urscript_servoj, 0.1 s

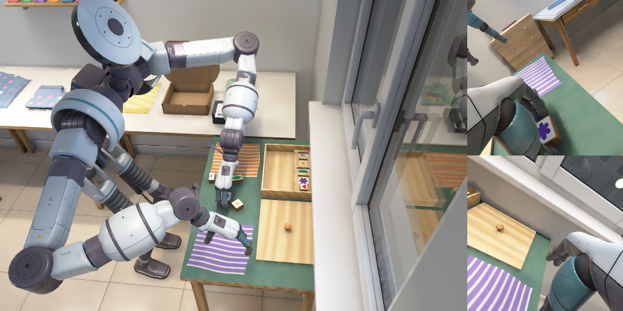R joints 41 74 -16 129 -129 70 -135, 602 -380 159, 0 0 -100, 100 0 0, 119, tips 21 -13 152, 30 130 154, 6 130 155. L joints 116 32 -116 120 70 -31 7, 506 -80 30, 0 0 -100, -5 100 0, 64, tips 21 -16 153, 30 -100 154, 5 -100 155. Torso joints 435. Camera 837 -1026 1270, -20 68 -71, 97 23 -5
servoj([0.7136, 1.2992, -0.2817, 2.2529, -2.2443, 1.2302, -2.3581]) # right
rq_move(0) # right
set_thumb([0.021, -0.013, 0.152]) # right
set_index([0.030, 0.130, 0.154]) # right
set_middle([0.006, 0.130, 0.155]) # right
servoj([2.0252, 0.5659, -2.0256, 2.0944, 1.2277, -0.5399, 0.1211]) # left
rq_move(119) # left
set_thumb([0.021, -0.016, 0.153]) # left
set_index([0.030, -0.100, 0.154]) # left
set_middle([0.005, -0.100, 0.155]) # left
set_torso([0.435])

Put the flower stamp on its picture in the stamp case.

servoj([0.7136, 1.3002, -0.2808, 2.2536, -2.2439, 1.2300, -2.3576]) # right
servoj([2.0254, 0.5664, -2.0244, 2.0958, 1.2246, -0.5412, 0.1242]) # left
rq_move(123) # left
set_thumb([0.021, -0.019, 0.153]) # left
set_index([0.030, -0.099, 0.154]) # left
set_middle([0.005, -0.098, 0.155]) # left
